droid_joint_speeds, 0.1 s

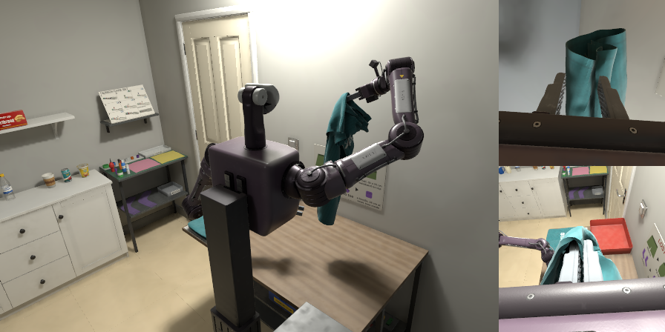R joints 117 38 -72 67 -75 55 63, 539 -66 813, 1 91 -42, 100 0 0, 3. L joints -18 29 -2 106 -52 14 12, 418 88 282, 44 -88 -17, 89 45 0, 39. Torso joints 945. Base. Camera -675 -740 1100, 63 67 -39, 71 -70 -7

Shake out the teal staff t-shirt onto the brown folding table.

[0.00, 0.00, 0.00, 0.00, 0.00, 0.00, 0.00, 1.00, 0.55, 0.13, -0.25, -0.43, -0.28, 0.17, -0.01, 0.52, 0.000, 0.000, 0.000, 0.00]
